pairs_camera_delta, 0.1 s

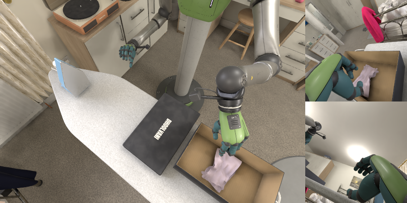R -125 -217 869, -3 94 -33, -3 -33 -94, 52, tips 15 14 124, 21 80 125, 4 81 125, -13 80 122, -28 83 109. L 220 139 528, 3 58 81, -17 -80 58, 25, tips 18 -27 117, 17 -80 129, 4 -54 107, -11 -42 94, -21 -36 77. Camera 1588, -2 -46 -89

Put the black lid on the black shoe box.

R: grip=+1 thumb thumb_x=+0 thumb_y=+0 thumb_z=+0 index index_x=+0 index_y=+0 index_z=+0 middle middle_x=+0 middle_y=+0 middle_z=+0 ring ring_x=+0 ring_y=+0 ring_z=+0 little little_x=+1 little_y=-1 little_z=+0 | L: position x=+0 y=+0 z=+0 grip=+70 thumb thumb_x=-2 thumb_y=+37 thumb_z=+6 index index_x=+3 index_y=-23 index_z=-4 middle middle_x=+0 middle_y=-51 middle_z=+18 ring ring_x=-2 ring_y=-59 ring_z=+29 little little_x=-8 little_y=-59 little_z=+30
